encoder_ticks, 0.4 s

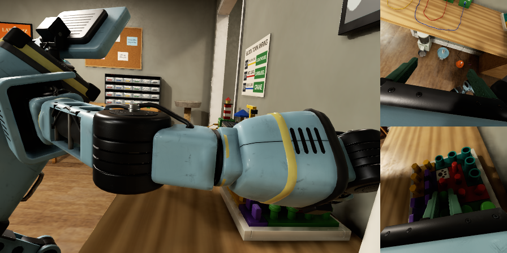R joints 137 95 -102 58 -40 91 -86, 406 -661 51, 43 64 -64, 78 -62 -8, 20. L joints 112 79 -11 143 -60 89 34, 317 251 263, 56 -46 -69, -64 -77 0, 110. Torso joints 280. Base. Camera -71 -847 269, 70 70 -16, 71 -70 6
3601,3128,888,2710,1589,3086,1066,20,3323,2946,1918,3677,1364,3059,2438,110,280,0,0,2048

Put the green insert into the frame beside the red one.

3600,3128,888,2713,1584,3083,1068,35,3323,2945,1917,3677,1364,3060,2438,110,280,0,0,2048
